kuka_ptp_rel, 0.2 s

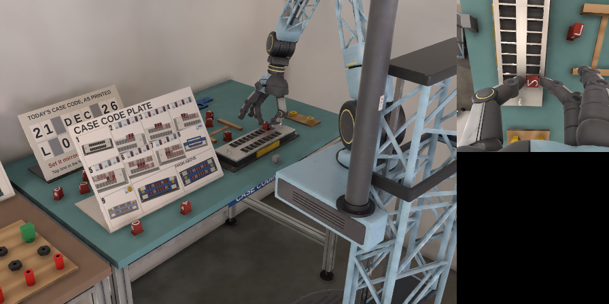R joints 29 25 12 123 11 38 -33, 559 -111 66, -2 21 -98, 99 11 1, 28, tips 0 -27 176, 30 95 176, 0 24 178, -30 99 175. Torso joints 447. Base. Camera -608 1047 830, 67 -56 -48, -64 -77 0

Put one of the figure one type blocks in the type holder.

PTP_REL {A1 -0.13, A2 -1.06, A3 0.02, A4 -0.06, A5 0.13, A6 1.00, A7 0.48}
GRIP(32.5)
SET_thumb({thumb_x 0.0, thumb_y -1.5, thumb_z 0.1})
SET_index({index_x 0.0, index_y 11.4, index_z -6.4})
SET_middle({middle_x 0.0, middle_y 1.7, middle_z 0.0})
SET_ring({ring_x 0.0, ring_y 10.9, ring_z -7.0})
